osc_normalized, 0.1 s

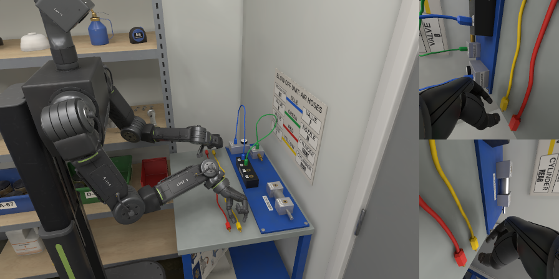R 513 -222 38, -10 -70 -71, 100 -5 -8, 12, tips 13 22 104, 13 57 105, 5 36 63, -8 34 55, -18 33 50. L 541 259 39, -1 71 -70, -100 6 8, 12, tips 13 -22 104, 13 -57 105, 5 -37 62, -9 -34 56, -18 -33 49. Base. Camera 276 -891 767, 18 85 -50, 97 -22 -3

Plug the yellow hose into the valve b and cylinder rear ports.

[0.000, 0.001, -0.036, 0.000, 0.000, 0.000, 0.69, 0.000, 0.000, 0.000, 0.000, 0.000, 0.000, 0.000, 0.000, 0.000, 0.000, 0.000, 0.000, 0.000, 0.000, 0.000, -0.005, -0.006, -0.038, 0.000, 0.000, 0.000, 0.69, 0.000, 0.000, 0.000, 0.000, 0.000, 0.000, 0.000, 0.000, 0.000, 0.000, 0.000, 0.000, 0.000, 0.000, 0.000, 0.000, 0.000, 0.000]
